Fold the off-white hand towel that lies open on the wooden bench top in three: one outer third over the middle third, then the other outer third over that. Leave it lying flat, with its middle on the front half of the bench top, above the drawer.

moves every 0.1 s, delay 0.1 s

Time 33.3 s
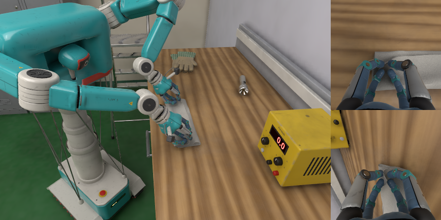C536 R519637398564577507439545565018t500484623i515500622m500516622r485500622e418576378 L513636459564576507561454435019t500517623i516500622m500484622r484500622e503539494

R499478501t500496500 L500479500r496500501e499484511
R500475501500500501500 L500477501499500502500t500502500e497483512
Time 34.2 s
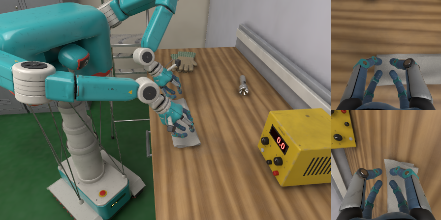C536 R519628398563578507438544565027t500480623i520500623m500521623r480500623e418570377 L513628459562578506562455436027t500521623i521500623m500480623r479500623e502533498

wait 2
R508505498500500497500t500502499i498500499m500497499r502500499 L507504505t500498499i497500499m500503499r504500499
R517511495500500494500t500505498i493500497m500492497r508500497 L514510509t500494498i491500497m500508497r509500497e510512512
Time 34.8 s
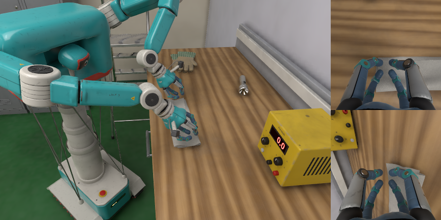C536 R524632396566574507440547565020t500483622i517500621m500516622r483500622e419574380 L516632462562578507562456436020t500517622i516500622m500484622r484500622e504535501

R508514499500500497500t500500502i501500502m500500502r500500502 L507513503t500499501i500500501m500500501r501500501e507516503
R505515500t500503501i498500501m500497501r502500501 L504514502t500499500i499500500m500501500r502500500
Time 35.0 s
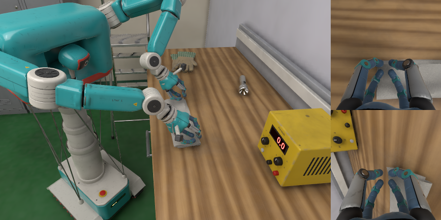C536 R527636396568573508441548565019t500483623i516500622m500516622r484500622e421580385 L519636463562578507562456436018t500516622i515500622m500485621r485500622e507540503

R503513500t500503501i498500501m500498501r502500501 L502514501t500496499i494500498m500506498r506500498
R501512500t500504498i495500498m500495498r505500498 L501512501t500498501i499500501m500501501r500500501
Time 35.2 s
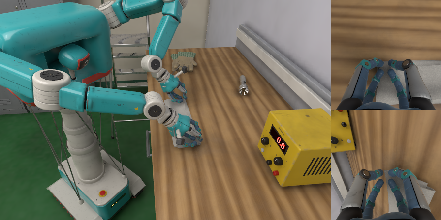C536 R528640396568573508441548565017t500485623i516500623m500515623r485500623e421583388 L520639463562578507562455436016t500515622i514500622m500486621r486500622e508543502

R500507501t500502500i498500500m500499500r502500500 L500507500t500498499i498500499m500502499r503500499
Rt500502499m500498499r501500499 L499503500t500501501i502500502m500498502r498500502
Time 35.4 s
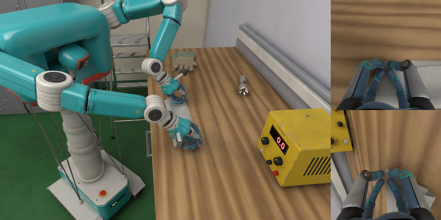C536 R528642396568573508441548565012t500487622i513500622m500513622r487500622e421585390 L520641463562578507562455436013t500514623i513500622m500487622r487500622e508545502

R499494500t500501500 L498495500r498500501
R497486500t500497500i502500500m500503500r497500500 L498486500t500503501i504500501m500495502r494500502
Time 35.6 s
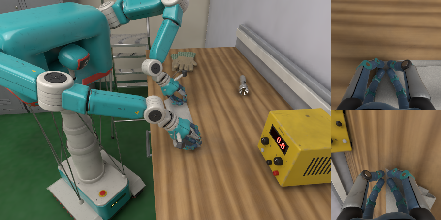C536 R528641396568573507441548565011t500487622i514500623m500512622r487500622e421584389 L520641463562578506562455436015t500515623i514500623m500486622r487500622e508544502

R496478500t500496501i503500500m500505501r496500501 L497478500
R494473500t500495500i505500500m500506501r495500501 L494473501t500504500i504500500m500495500r495500500
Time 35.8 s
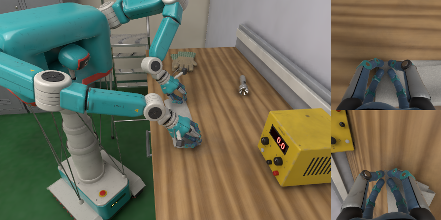C536 R527637396568572507442549565016t500485623i515500623m500514622r485500622e421581386 L519636463562578506562455436019t500516623i516500623m500484623r484500623e508541503

R491472500t500495501i505500501m500506501r495500501 L491472500t500504500i504500500r496500500e493479504
R486473500500500501500t500496500i504500500e491475478 L487473498t500504500i504500500m500496500
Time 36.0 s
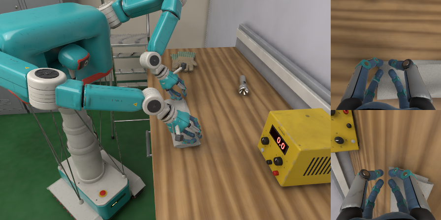C536 R526631396569572507442549565022t500482623i518500623m500518623r482500623e419576381 L518630463562578506562455436024t500519623i518500623m500481623r481500623e506537505

R479474500500500502500t500495500i505500500m500505500r495500500e487472475 L481473497t500504500i505500500m500495500r496500500
R473473501500500503500e483471473 L475473496t500504500r496500500
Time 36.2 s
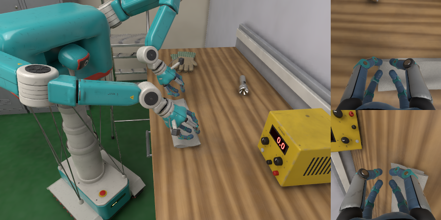C536 R522625395568573507441548565027t500479623i520500623m500520623r480500623e417570376 L514625462562578506562455436028t500521623i521500623m500479623r480500623e504532504

R466472501500499503500t500494500i506500500m500506500r493500500e481471472 L469472495t500505500i506500500m500494500r494500500
R462471501500499503500t500496500r496500500 L465471493m500496500
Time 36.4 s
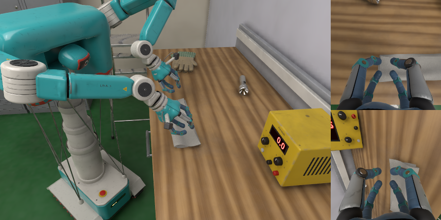C536 R515619395566575507440547565033t500476623i523500623m500523623r477500623e412563369 L507619461562578506562455436034t500524623i523500623m500476623r477500623e502528503

R457471501500500504500t500493500i508500500m500508500r492500500 L460471492t500507500i507500500m500493500r493500500
R457473501500500504500i506500500 L460473493501500500500
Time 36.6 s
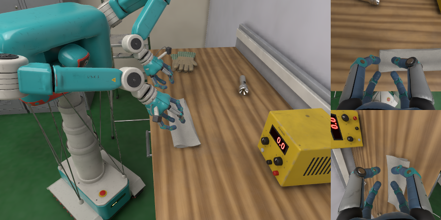C536 R505613395564576507439546565040t500473623i526500623m500526623r474500623e407557363 L498613458562578506562455436040t500527623i527500623m500473623r474500623e498524499

R472481501500500503500 L474482496r496500500
Rr498500500 L491493499t500501500
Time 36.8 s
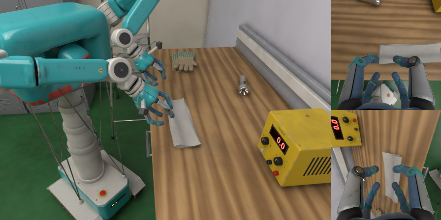C536 R498609395563577506438545565047t500470623i530500623m500530623r470500623e402553359 L492608457563578507562455435047t500530623i529500623m500470623r471500623e495521497

hold
hold
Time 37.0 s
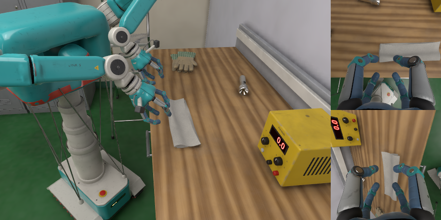C536 R499609395562578507438544565048t500469623i530500623m500531623r469500623e402553360 L492608457562578507562456435047t500531623i530500623m500470623r470500623e495521497

hold
R498498501
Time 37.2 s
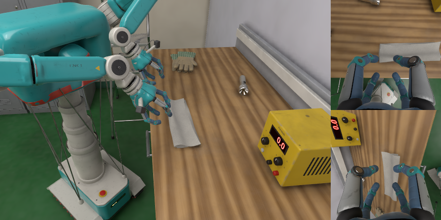C536 R498609395562578507438544565048t500469623i531500623m500531623r469500623e402553360 L492608457562578507562456435047t500531623i530500623m500470623r470500623e495521497

hold
hold
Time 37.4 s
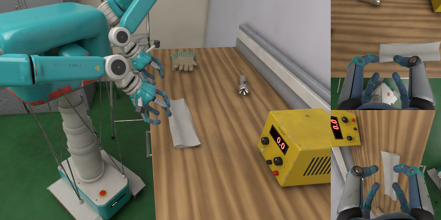C536 R498609395562578507438544565048t500469623i531500623m500531623r469500623e402553360 L492608457562578507562456435047t500531623i530500623m500470623r470500623e495521497

hold
hold
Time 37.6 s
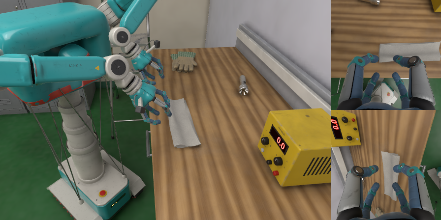C536 R498609395562578507438544565048t500469623i531500623m500531623r469500623e402553360 L492608457562578507562456435047t500531623i530500623m500470623r470500623e495521497

hold
hold
